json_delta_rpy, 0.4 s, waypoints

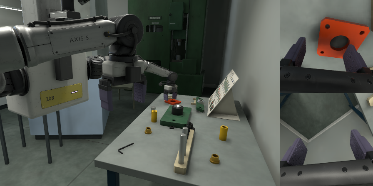R 504 -125 1138, 0 0 -100, 30 96 0, 94. L 235 849 864, 0 0 -100, 40 92 0, 81. Base. Camera 791 -517 1288, -50 82 -26, 85 52 1

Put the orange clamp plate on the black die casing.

{"right": {"position": {"x": 0.2, "y": -0.1, "z": -0.2}}, "left": {"position": {"x": -0.1, "y": -0.1, "z": -27.4}, "rotation": {"roll": 0.0, "pitch": 0.1, "yaw": 0.0}, "grip": 0.55}, "base": {"forward": 0.0, "left": -0.1, "turn_left": 0.0}}
